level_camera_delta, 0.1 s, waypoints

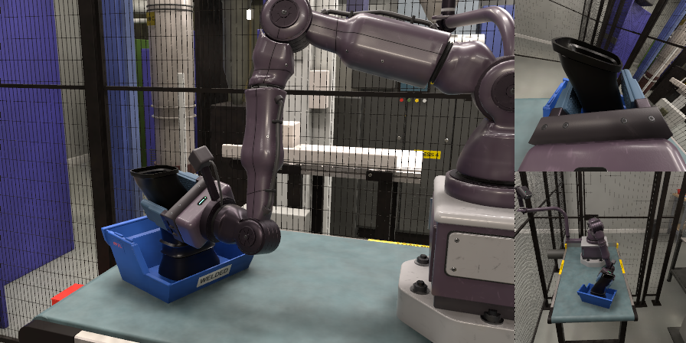R -142 208 741, -79 -15 60, 58 -49 65, 62. Camera 1186, 0 22 98, 100 0 0

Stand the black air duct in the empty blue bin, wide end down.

R500502500500499499491
